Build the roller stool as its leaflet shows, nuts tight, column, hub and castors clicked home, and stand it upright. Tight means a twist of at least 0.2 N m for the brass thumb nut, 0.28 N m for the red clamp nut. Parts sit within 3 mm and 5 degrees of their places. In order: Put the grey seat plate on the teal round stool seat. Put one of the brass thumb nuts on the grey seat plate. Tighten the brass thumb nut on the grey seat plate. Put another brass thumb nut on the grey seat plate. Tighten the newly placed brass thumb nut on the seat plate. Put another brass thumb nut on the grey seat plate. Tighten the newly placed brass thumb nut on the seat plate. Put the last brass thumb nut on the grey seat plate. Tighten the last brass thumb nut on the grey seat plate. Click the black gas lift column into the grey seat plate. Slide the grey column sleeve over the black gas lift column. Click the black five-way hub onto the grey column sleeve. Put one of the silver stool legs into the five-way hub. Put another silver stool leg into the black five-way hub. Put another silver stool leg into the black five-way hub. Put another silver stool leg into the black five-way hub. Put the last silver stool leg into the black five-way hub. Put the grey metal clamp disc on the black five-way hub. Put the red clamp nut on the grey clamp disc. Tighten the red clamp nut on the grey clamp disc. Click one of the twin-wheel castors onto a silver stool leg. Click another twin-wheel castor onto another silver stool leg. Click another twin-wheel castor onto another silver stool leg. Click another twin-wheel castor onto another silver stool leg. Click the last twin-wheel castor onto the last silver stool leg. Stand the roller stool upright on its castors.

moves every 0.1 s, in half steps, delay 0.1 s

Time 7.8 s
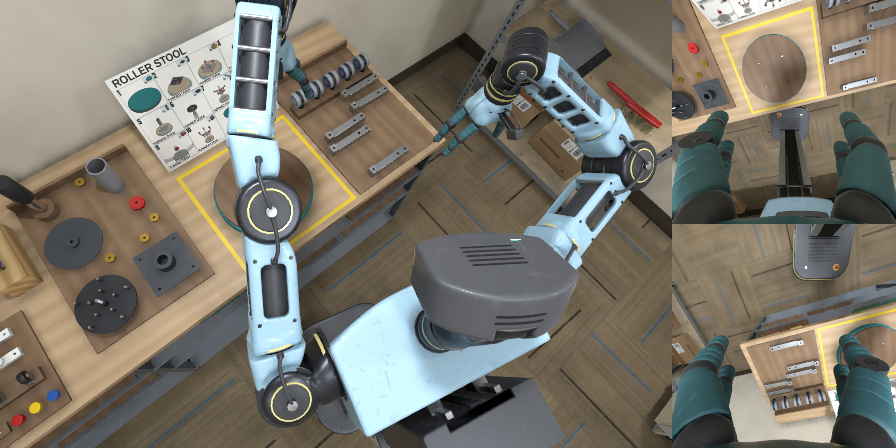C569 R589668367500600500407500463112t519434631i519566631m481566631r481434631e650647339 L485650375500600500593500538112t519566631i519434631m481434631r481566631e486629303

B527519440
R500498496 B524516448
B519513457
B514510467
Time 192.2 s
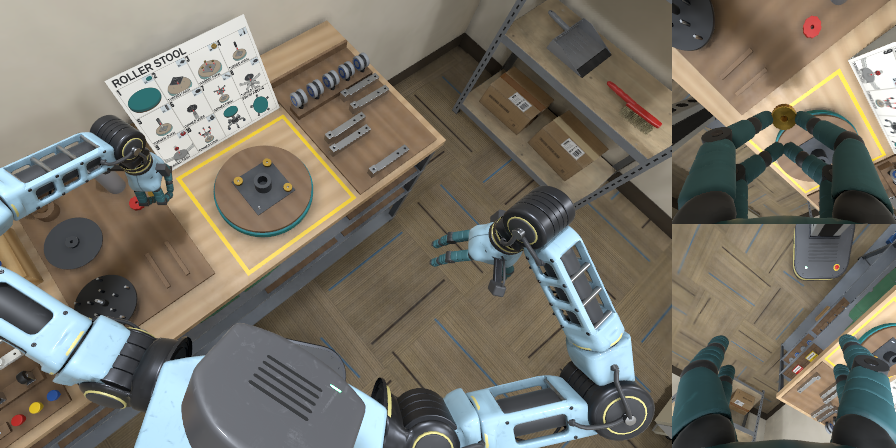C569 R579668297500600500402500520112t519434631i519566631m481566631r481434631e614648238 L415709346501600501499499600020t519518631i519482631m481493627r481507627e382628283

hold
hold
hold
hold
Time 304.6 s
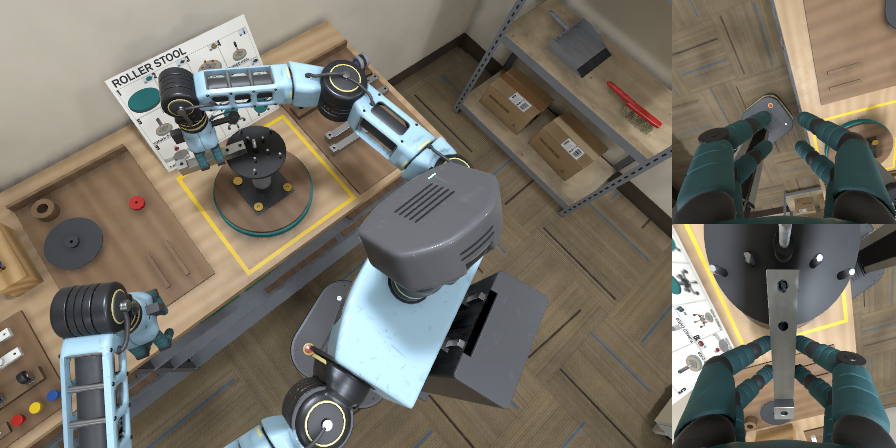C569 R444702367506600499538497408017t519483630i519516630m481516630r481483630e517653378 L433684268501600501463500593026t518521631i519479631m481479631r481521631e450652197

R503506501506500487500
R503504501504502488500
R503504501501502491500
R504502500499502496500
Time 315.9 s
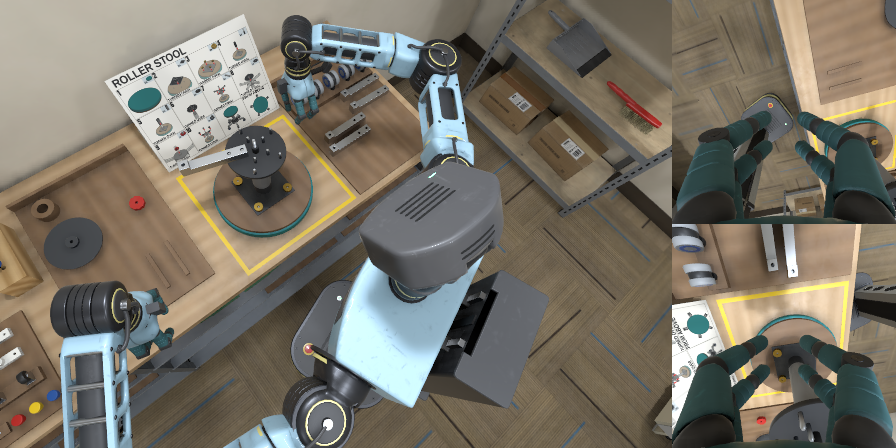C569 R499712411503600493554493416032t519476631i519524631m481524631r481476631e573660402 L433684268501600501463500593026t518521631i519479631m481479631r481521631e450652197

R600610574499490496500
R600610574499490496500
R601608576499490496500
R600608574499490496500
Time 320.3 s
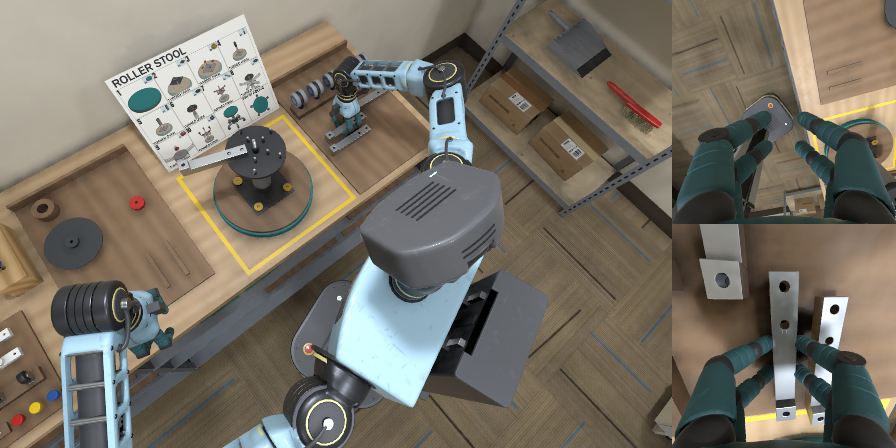C569 R532763437508599490563487423018t519484630i519517630m481517630r481483631e580671401 L433684269501600500463500593026t518521631i519479631m481479631r481521631e449652197

hold
R502492499
R502484499
R501470497
R501456497
R496438495500502500500
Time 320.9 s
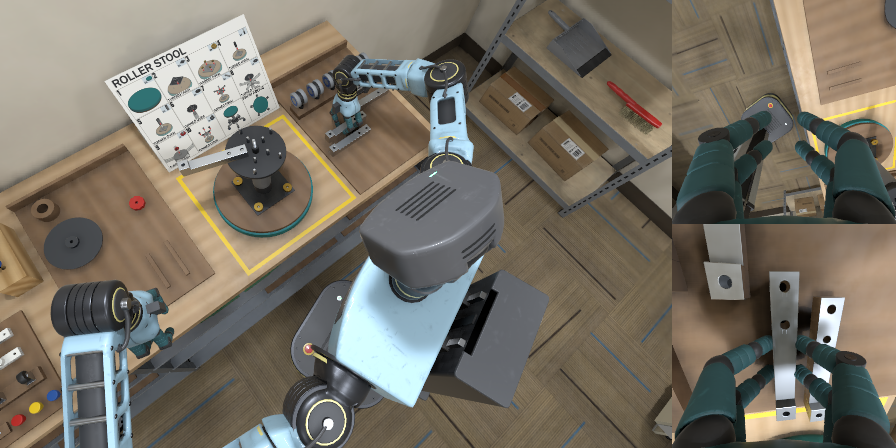C569 R532761437508599491563488423018t519484630i519517630m481517630r481483631e582670400 L433684269501600500463500593026t518521631i519479631m481479631r481521631e450652197

R486426491500508500500
R459412478500524500500
R431404463500540500500
R405396451500554500500
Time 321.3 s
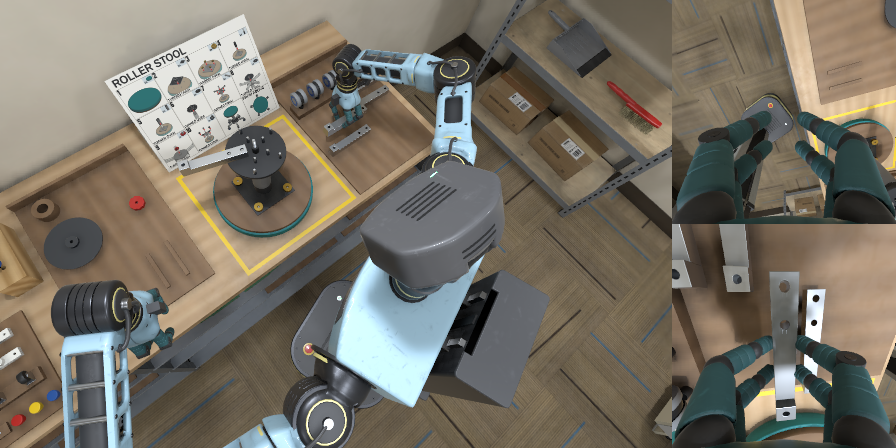C569 R530750436507599490559488420018t519484630i519517630m481517630r481483631e584667400 L434684269501600500463500593026t518521631i519479631m481479631r481521631e449652197

R392394444498562501500
R388392441498566501500
R386392440498568501500
R386392440500568500500e433476509
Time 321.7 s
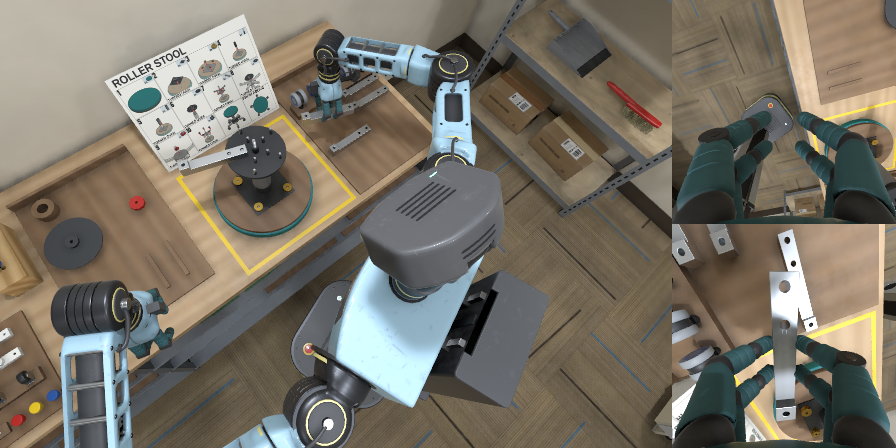C569 R511731426503599489524488404018t519484630i519517630m481517630r481483631e577664402 L433684269501600500463500593026t518521631i519479631m481479631r481521631e449652197

R388392439500568500500e424472504
R388392441500568500500e421468501
R388392441499568503500e413468498
R388392439499568503500t500518492e406466492
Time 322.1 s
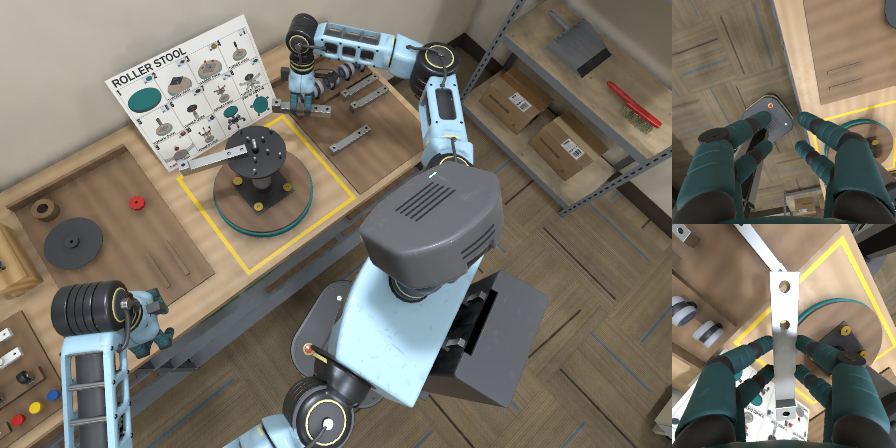C569 R491713416498599489485489402018t519484630i519517630m481517630r481483631e565659402 L433684268500600500463500593026t518521631i519479631m481479631r481521631e449652197

R388394439499566503500e404462484
R388402439500566500500e395458475
R385416438500566500500
R383450437501566502500
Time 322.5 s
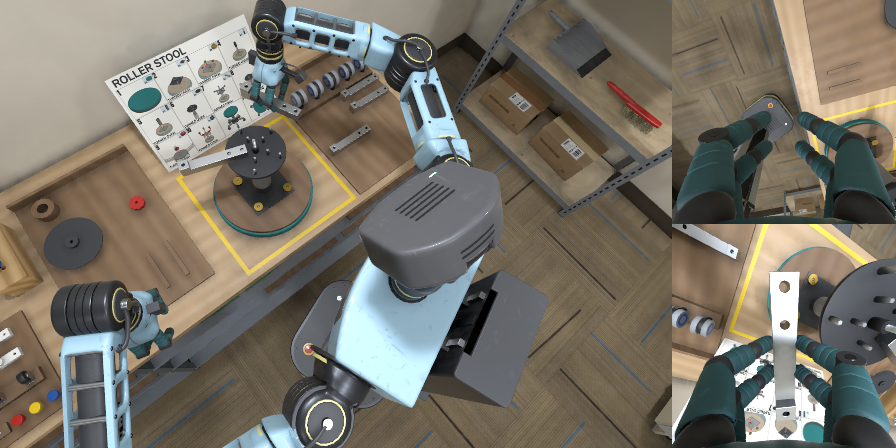C569 R474698408494599490453488413018t519484630i519517630m481517630r481483631e553654400 L433684268500600500463500593026t518521631i519479631m481479631r481521631e450652197

R385484438501562502500
R415514454501544502500
R452528472501526502500
R483524490
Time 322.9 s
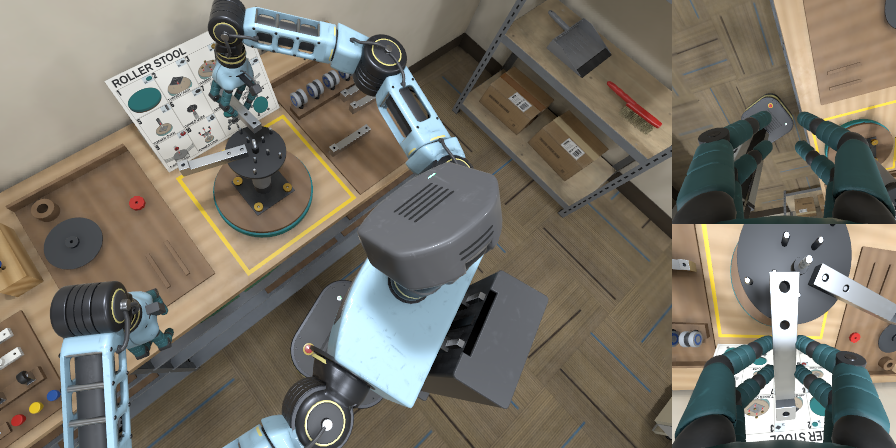C569 R454693397492599492425489435018t519484630i519517630m481517630r481483631e534651392 L433685268501600501463500593026t518521631i519479631m481479631r481521631e450652197

hold
hold
R502500499501500502500
R502500499
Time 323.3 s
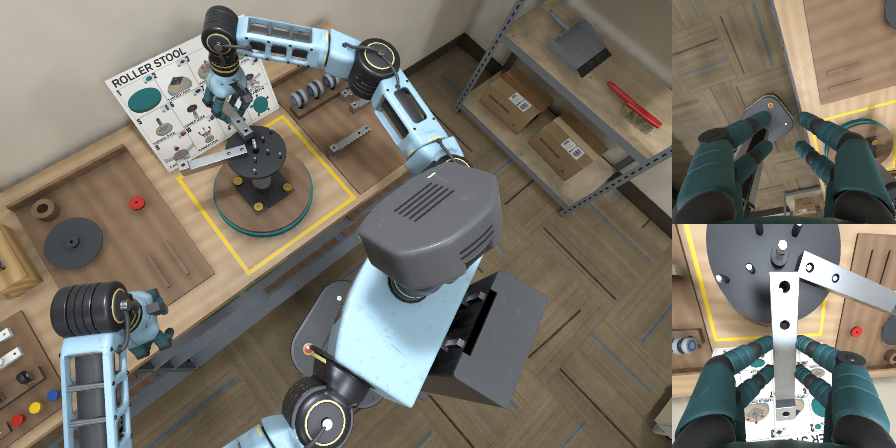C569 R453696396490599493423488438018t519484630i519517630m481517630r481483631e534652392 L433684268500600501463500593026t518521631i519479631m481479631r481521631e450652197

hold
hold
hold
hold
hold
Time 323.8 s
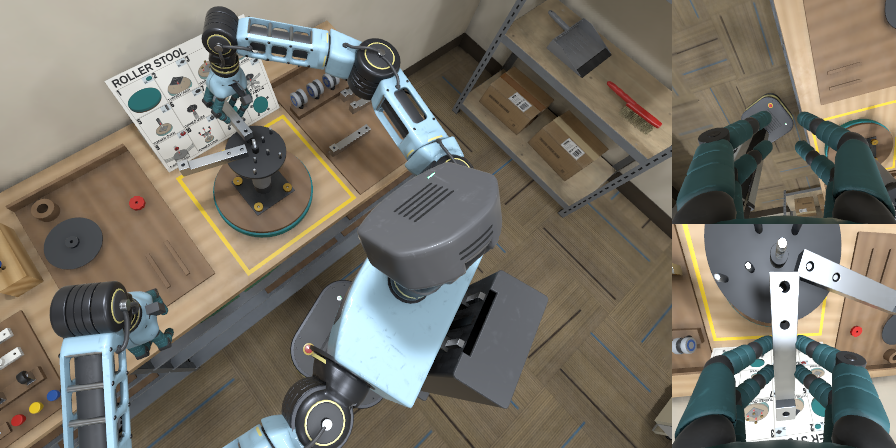C569 R453696397490599493423488438018t519484630i519517630m481517630r481483631e534652392 L433684268501600501463500593026t518521631i519479631m481479631r481521631e450652197

hold
R504498500
hold
hold
R504498499
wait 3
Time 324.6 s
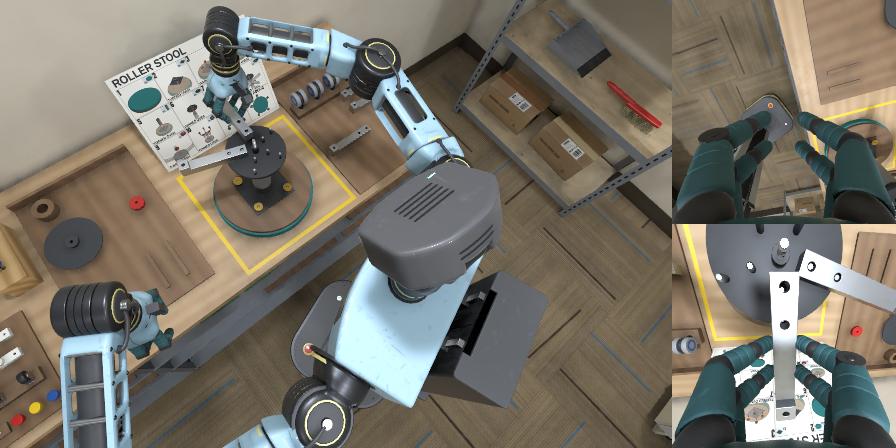C569 R453696397490599493423488438018t519484630i519517630m481517630r481483631e534652392 L433684268501600501463500593026t518521631i519479631m481479631r481521631e450652197

R502500499502500499500
R502504499503500497500
R500506500504500494500
R501506502504500494500
R501504502
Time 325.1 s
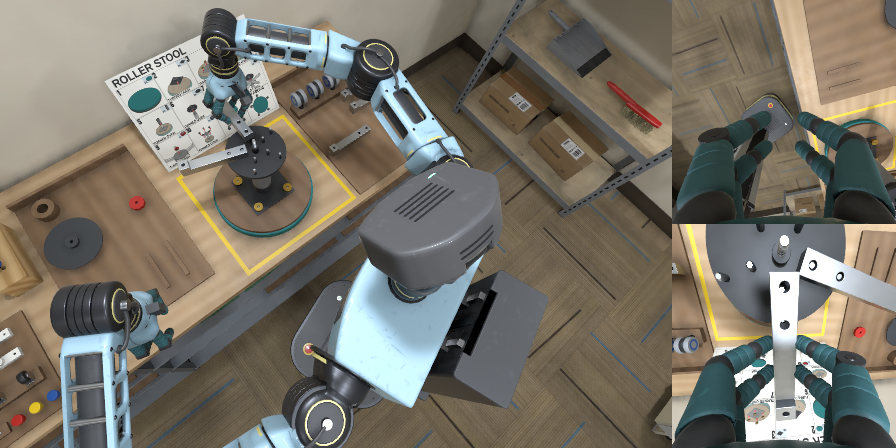C569 R453697397493600495422491437018t519484630i519517630m481517630r481483631e533652391 L433684268501600501463500593026t518521631i519479631m481479631r481521631e450652197

R502502499
R504502499
R504504499
R504508499
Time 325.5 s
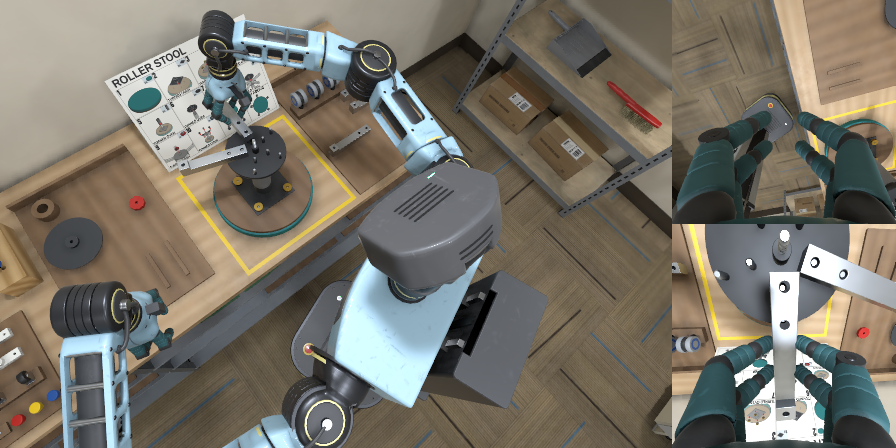C569 R453698397494600496422492437018t519484630i519517630m481517630r481483631e532652391 L433684268501600501463500593026t518521631i519479631m481479631r481521631e450652197

R502510499
R502512499
R504512499
R504514499t500517493i500469483
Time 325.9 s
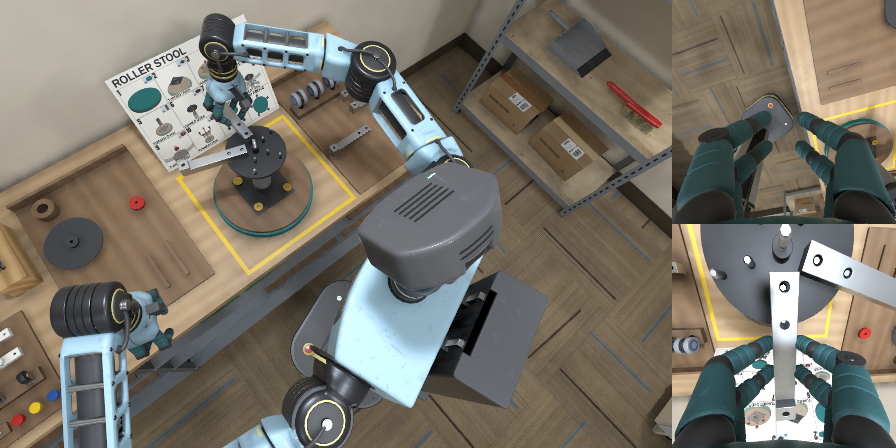C569 R453700397493600496422492437018t519484630i519517630m481517630r481483631e533653391 L433684268501600501463500593026t518521631i519479631m481479631r481521631e450652197

R504514499
R504514499
R504512499
R504512499
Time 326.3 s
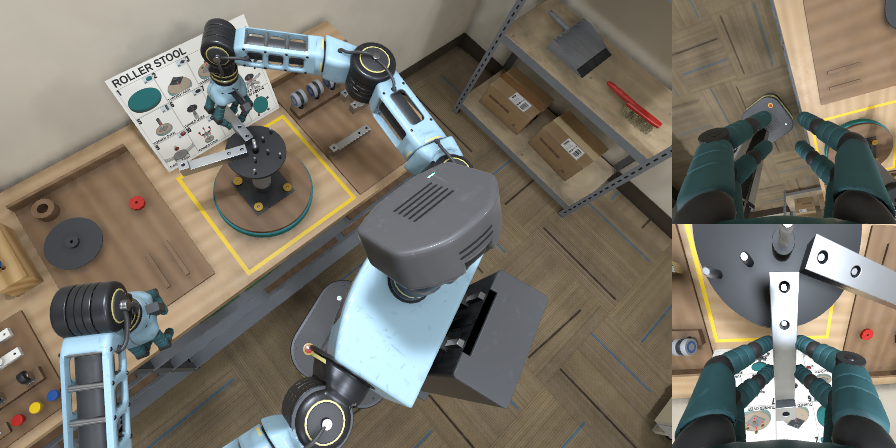C569 R453703397494600495422492437018t519484630i519517630m481517630r481483631e533654392 L433684268501600501463500593026t518521631i519479631m481479631r481521631e450652197

R504512499
R504512499
R504512499
R504498499
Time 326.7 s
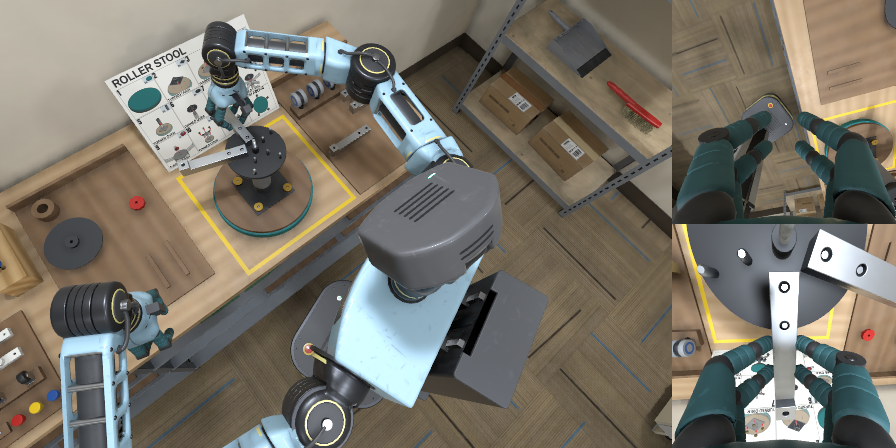C569 R453704397493600495422492437017t519484630i519517630m481517630r481483631e533655392 L433684268501600501463500593026t518521631i519479631m481479631r481521631e450652197

hold
hold
hold
R504498499
hold
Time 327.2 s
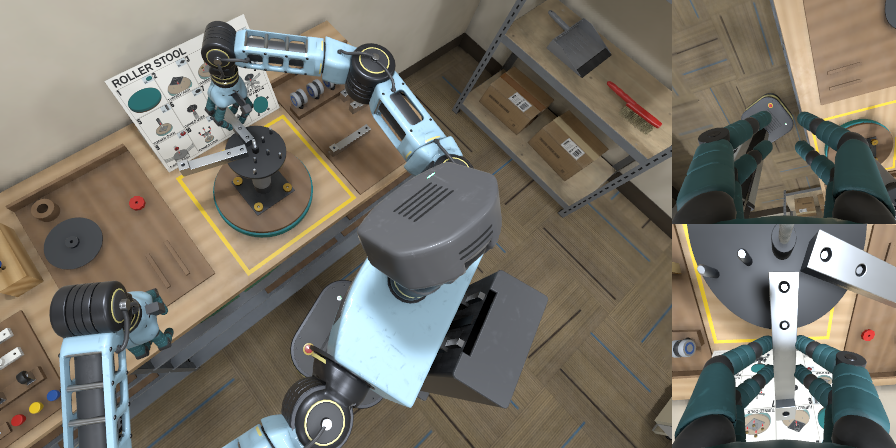C569 R453704397493600495422492437017t519483630i519517630m481517630r481483631e533655392 L433684268501600501463500593026t518521631i519479631m481479631r481521631e450652197

Rt500513495i500476489m500476489r500523489
R504500499t500504499i500492497m500492497r500508497
Rt500499500i500501500m500501500r500499500
Rt500497500i500503500m500503500r500497500
Rt500495500i500505500m500505500r500496500
Rt500493500i500507500m500507500r500492500
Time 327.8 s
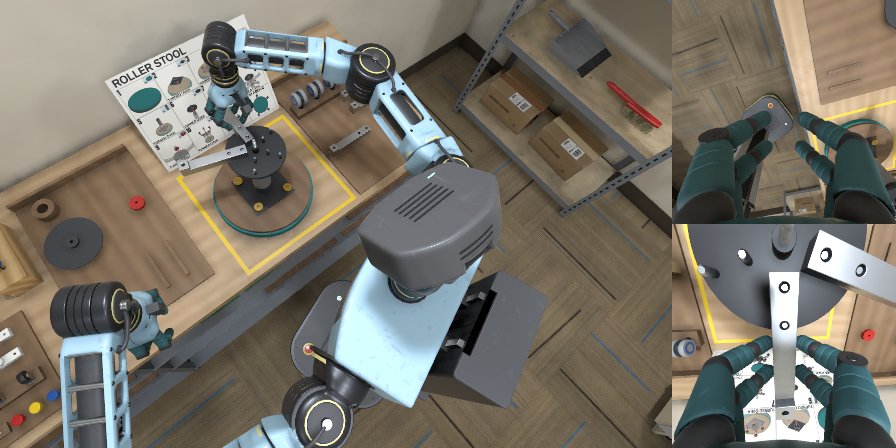C569 R453704397494600495422492437023t519481630i519520630m481520631r481480631e533655392 L433684268501600501463500593026t518521631i519479631m481479631r481521631e450652197

hold
Rr500496500
Rt500499501
Rt500499501
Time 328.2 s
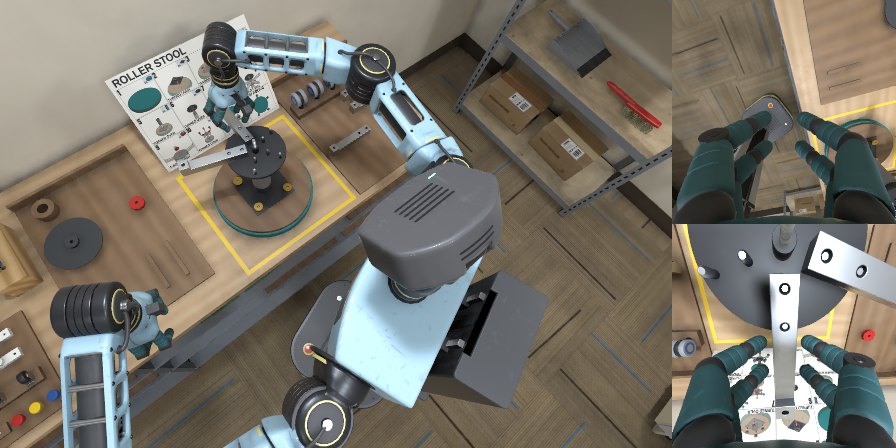C569 R453704397493600496422492437036t519474631i519526631m481526631r481474631e533655392 L433684268501600501463500593026t518521631i519479631m481479631r481521631e450652197

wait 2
R504486499
R506472500500498500500t500497500i500503501m500503501r500497500
R522454502502486499500
R543446506502470499500m500503500r500497500
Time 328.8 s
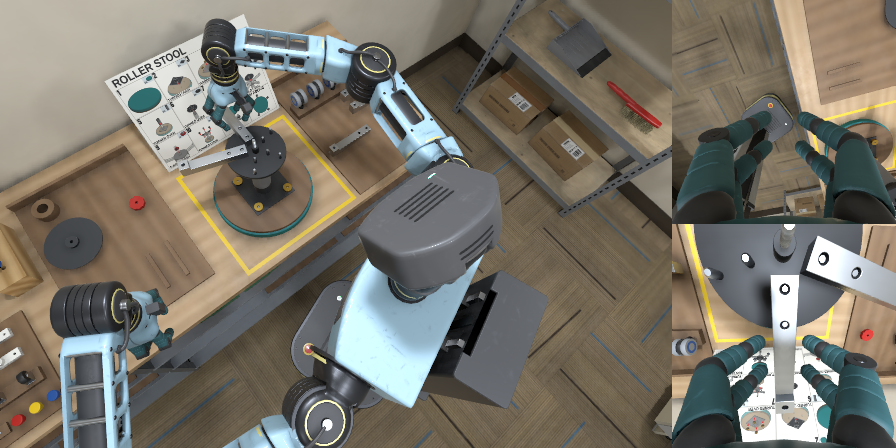C569 R454700397494600496424492436040t519472631i519528631m481528631r481472631e534653392 L433684268501600501463500593026t518521631i519479631m481479631r481521631e450652197

R577446510501444497500
R600454514503426497500i500501500
R602468513503426497500
R584480510501440497500
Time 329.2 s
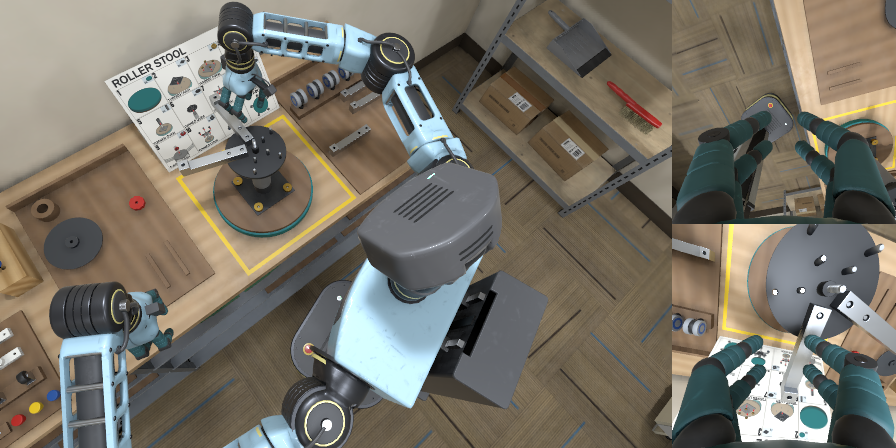C569 R467693399496600496451494413042t519471631i519529631m481530631r481471631e545651397 L433684268501600501463500593026t518521631i519479631m481479631r481521631e450652197

R553490505501462497500
hold
hold
hold
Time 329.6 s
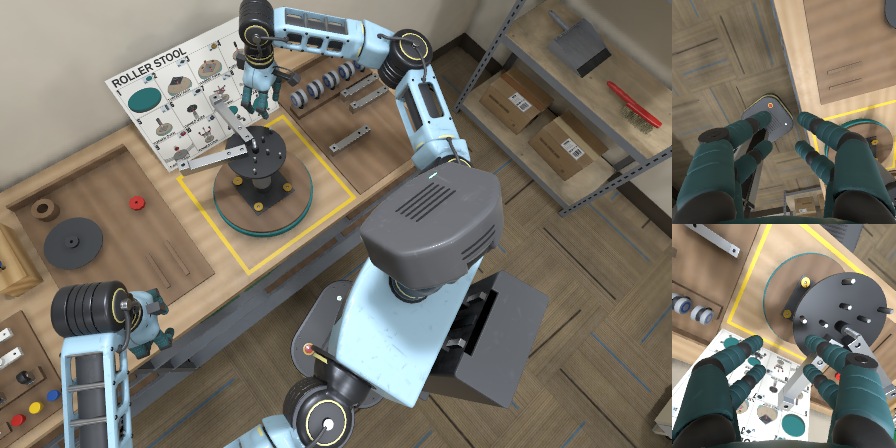C569 R474691400497600496466495406043t519471631i519530631m481530631r481471631e551651399 L433684268501600501463500593026t518521631i519479631m481479631r481521631e450652197

R502500499499500498500
hold
hold
hold
